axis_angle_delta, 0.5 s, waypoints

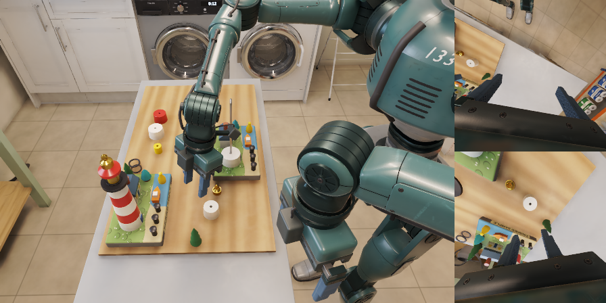R 537 -45 1003, 16 7 -98, -45 89 -1, 44. L 420 240 1149, 0 0 -100, 0 100 0, 110. Base. Camera 582 422 1595, -18 -67 -72, -96 27 -1

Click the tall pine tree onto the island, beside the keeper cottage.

right position: 1.8 6.7 -7.8; rotation: -0.09 0.21 0.97 10.6
left position: 0.0 0.0 0.0; rotation: -0.87 0.49 0.03 0.1
base: 0.0 0.0 0.0
